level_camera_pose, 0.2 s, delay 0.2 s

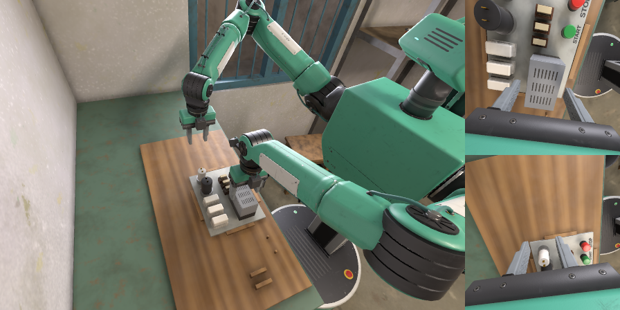R -65 574 627, 0 100 0, 92 0 39, 45. L 104 615 438, 0 100 0, 92 0 39, 76. Base. Camera 725, 8 71 70, 99 -11 0
R484643407500600500592500539045 L526654360500600500592500539076 B500500500

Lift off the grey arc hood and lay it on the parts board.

L526659360
